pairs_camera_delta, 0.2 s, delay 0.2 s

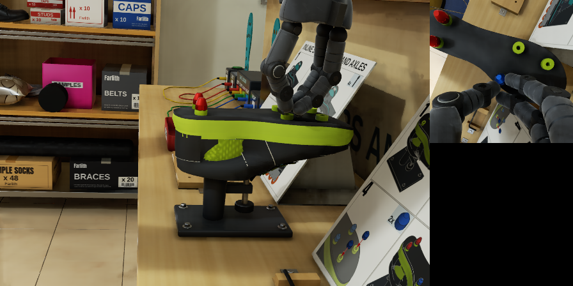R 116 -64 823, -20 91 35, 86 -1 51, 0, tips 0 -13 176, 15 14 178, -15 2 175. Base. Camera 359, 7 -96 -26

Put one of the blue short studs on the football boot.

position x=+0 y=+3 z=+0 thumb thumb_x=+0 thumb_y=+7 thumb_z=-3 index index_x=+0 index_y=-12 index_z=-5 middle middle_x=+0 middle_y=+0 middle_z=+0 | base forward=+0 left=+0 turn_left=+0.0
